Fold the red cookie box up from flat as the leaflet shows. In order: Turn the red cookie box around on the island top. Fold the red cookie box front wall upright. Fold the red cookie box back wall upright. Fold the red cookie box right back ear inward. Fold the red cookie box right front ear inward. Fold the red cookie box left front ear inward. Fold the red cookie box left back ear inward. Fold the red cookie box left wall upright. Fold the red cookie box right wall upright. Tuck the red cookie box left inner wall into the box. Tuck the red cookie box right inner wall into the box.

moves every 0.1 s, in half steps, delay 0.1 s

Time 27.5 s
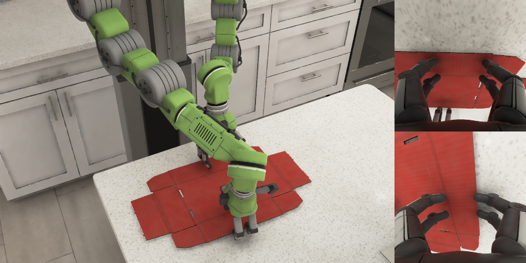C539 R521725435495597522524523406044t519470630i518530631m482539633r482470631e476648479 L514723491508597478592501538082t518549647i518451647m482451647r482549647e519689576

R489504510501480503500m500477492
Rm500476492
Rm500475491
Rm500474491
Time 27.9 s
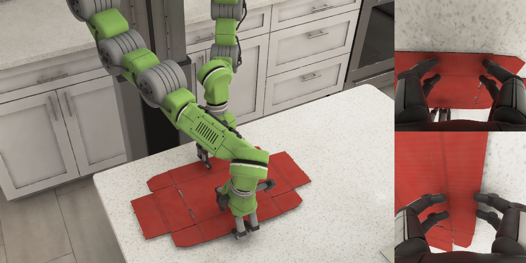C539 R520724435490597521539523411044t519470630i518530631m482537632r482470631e476649480 L514723491508597478592501538082t519549646i518451647m482451647r482549647e519689576

R496506509m500473490
R498504499498500499500m500472489
R503502488495498498500m500472489
R504504482493492497500m500475489 Lt500498501i500499501
R502506481491486496500e501502498 Le500516504
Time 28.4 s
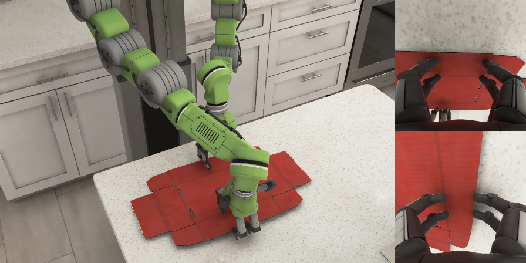C539 R520724434491598519540521411043t519470630i518529630m482531631r482470631e477649479 L514723491508597478592501538082t519549646i518451647m482451647r482549647e519689576

R502502486493490497500m500506503
R501500494496496498500m500517508
Rm500519508
Rm500512504
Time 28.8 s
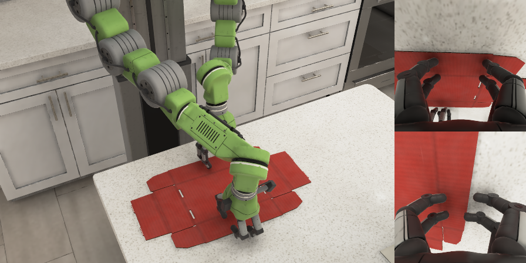C539 R521725430492599513547515413044t519470630i518530631m482518626r482470631e477649479 L514723491508597478592501539082t518549647i518451646m482451647r482549647e519690575

Rm500506502
hold
R499502497
R500502496
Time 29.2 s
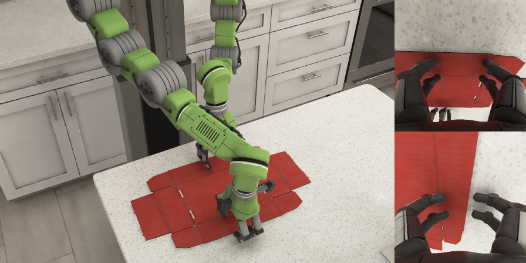C539 R521725431492599513547515413044t519470630i518530631m482529630r482470631e477649480 L514723491508597478592501539082t518549647i518451646m482451647r482549647e519690575

hold
hold
R500502500 Lt501498501
hold
R497506501
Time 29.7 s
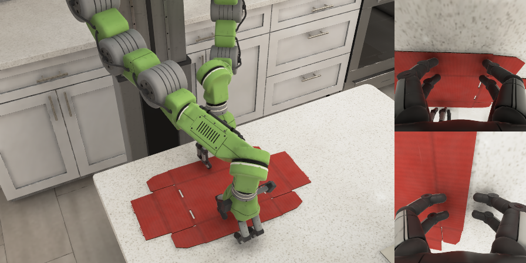C539 R521725430492599513547515413044t519470630i518530631m482530631r482470631e477649479 L514723491508597478592501539082t518549647i518451646m482451647r482549647e519690575

R493514501498498499500
R491518500495494502500
R493514501492488507500
R494508504493484510500 Li500499502
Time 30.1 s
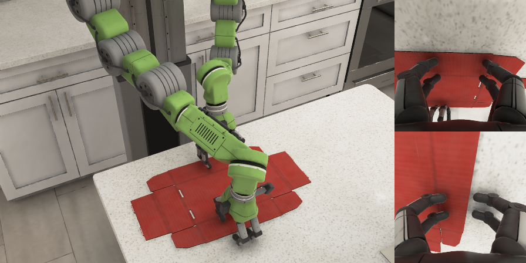C539 R520727430492599512548514413044t519470630i518530631m482530631r482470631e476651480 L514723491508597478592501539082t518549647i518451646m482451647r482549647e519690575

R489508510497480507500
R488508512501482503500
R491508509502486501500 Lt501497500
R494506504509492495500 Li500500501
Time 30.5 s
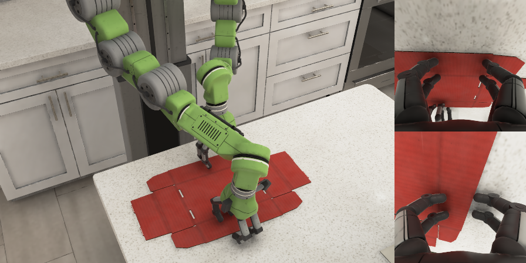C539 R519728431487599506559513420045t519470630i518531629m482530631r482470631e476654483 L514723491508597478592501539082t518549647i518451647m482451647r482549647e519690575

R496504505519498487500
R496502505524500480500i500498502
R495498502526500477500i500497501
R496498500529498476500i500495500
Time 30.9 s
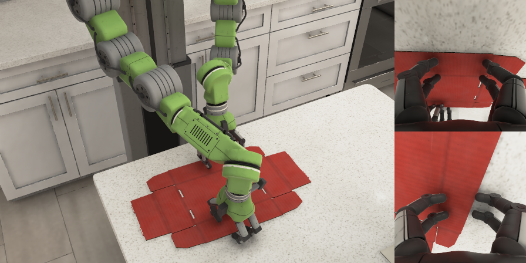C539 R518727431494599514562515423047t519470630i518533631m482530630r482470631e473653481 L514723491508597478592501539082t518549646i518451646m482451647r482549647e519690575

R496498500530496477500m500501501 Lt501497501
R498498504525502479500i500494498
R498498508522512481500i500493498m500502502
R502500510515520487500i500493497
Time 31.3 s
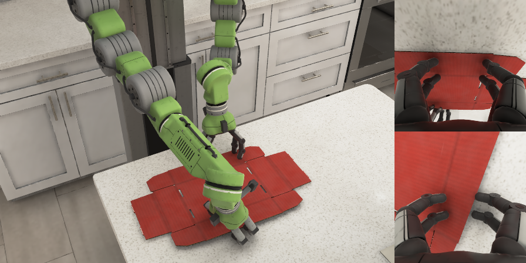C539 R518726432513593534565518426047t519470630i518533633m482529629r482470630e470649473 L514723491508597478592501539082t519549647i518451646m482451647r482549647e519690575

R504504511508524493500i500492497
R504506511505526498500i500493496
R504506511504524500500i500493496r500499502
R504506511503528499500
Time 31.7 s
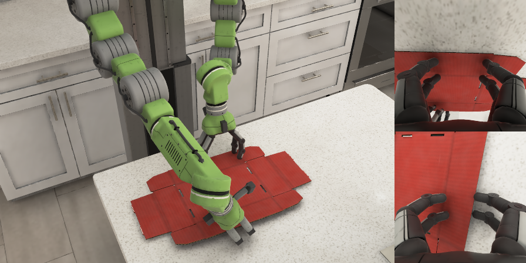C539 R519725433524590537553520418045t519470630i518531632m482531630r482471629e466650474 L514723491508597478592501539082t519549647i518451646m482451647r482549647e519690575

R506506511501534498500
R508506512500534504500r500499502
R506504511498530514500m500500502
R506504511497524525500r500499501
